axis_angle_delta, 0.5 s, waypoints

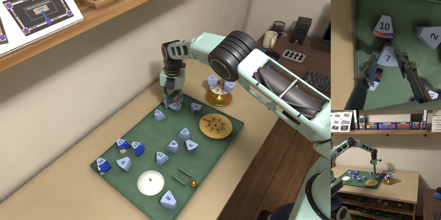R 663 -171 53, 0 0 -100, -92 -38 0, 43. Base. Camera 198 425 791, 45 -53 -72, -78 -63 -3

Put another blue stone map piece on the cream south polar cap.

position: -0.7 -1.0 5.9; rotation: 0.00 -0.20 0.98 0.6; gripper: 3.4
base: 0.0 0.0 0.0
